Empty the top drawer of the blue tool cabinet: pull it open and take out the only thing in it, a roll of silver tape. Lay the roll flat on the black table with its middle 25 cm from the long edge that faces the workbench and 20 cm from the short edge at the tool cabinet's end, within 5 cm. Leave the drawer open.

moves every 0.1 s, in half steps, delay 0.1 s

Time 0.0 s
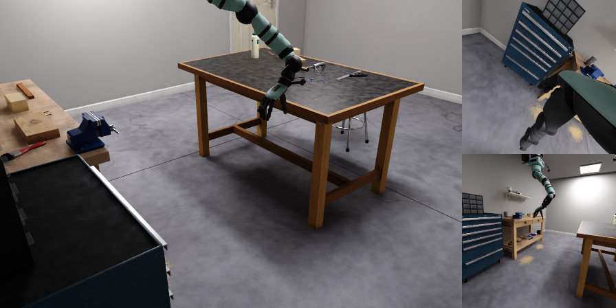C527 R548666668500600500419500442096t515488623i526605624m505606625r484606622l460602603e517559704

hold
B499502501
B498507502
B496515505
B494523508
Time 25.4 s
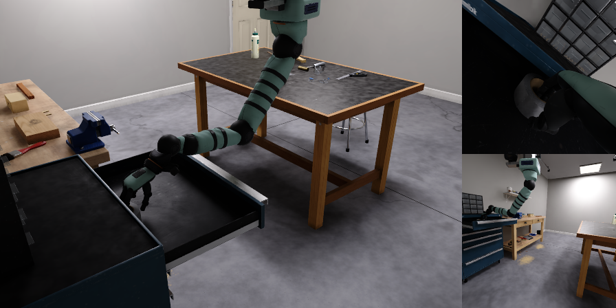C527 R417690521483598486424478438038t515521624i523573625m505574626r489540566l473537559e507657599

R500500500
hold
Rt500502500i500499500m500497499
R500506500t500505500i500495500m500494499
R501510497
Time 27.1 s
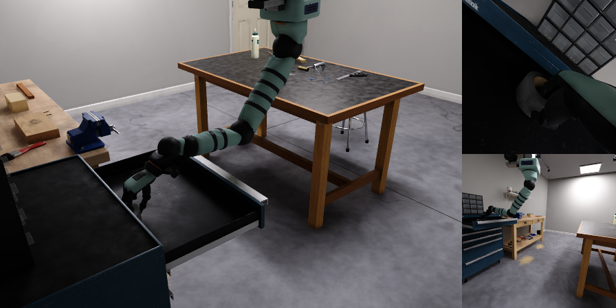C527 R417691521483598487424479438014t514533624i522562625m505563625r489540563l473537557e507657599

Rl500500498
Rr500500497l500500498
R505498506l500501498
R514496513t503520493r500501497l500501498
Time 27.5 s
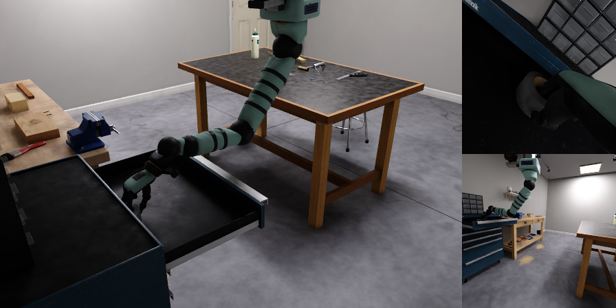C527 R417691521483598487424479438015t515532624i522562625m505563625r489540560l473537554e507657599

R524494519
R530492523
R537494528r500501499l500501499
R543490536
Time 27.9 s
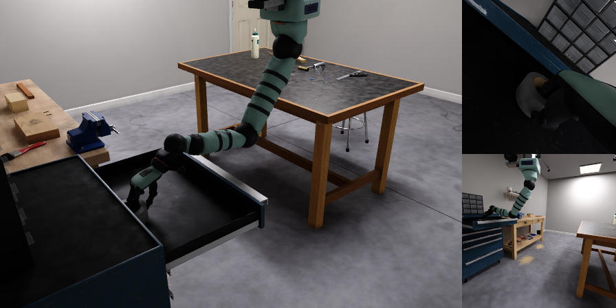C527 R423690525483598487424479438015t515532624i522562625m505563625r488541557l473538552e511661603

R548476540t503523492i499487496m500489496r500501499l500501499
R545460540497500504500t503525490i499485495m500487495r500501499l500501499
R533442528495500507500t504528488i499484494m500486494r500501499
R521428518493500508500
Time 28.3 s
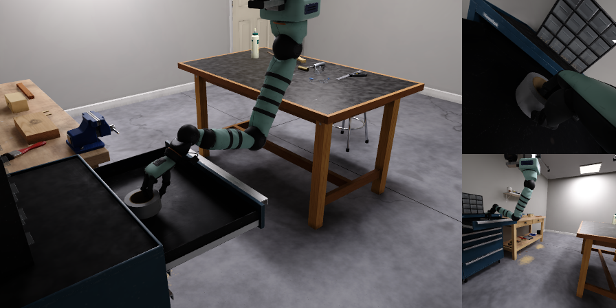C527 R433684534481597485425476439014t515533624i522562625m505563625r488542556l472540551e520668610

R514420511491500509500m500486493
R514422509491500509500
R510438506495500507500
R504454503496500505500
